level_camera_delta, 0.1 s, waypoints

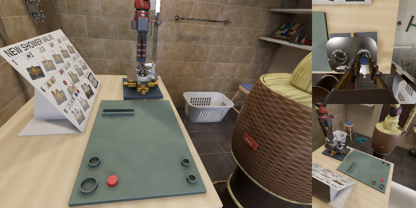R -62 208 821, 0 100 -1, -20 1 98, 22. Camera 372, 4 51 86, 100 -8 0

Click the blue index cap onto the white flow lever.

R500503500500500500494
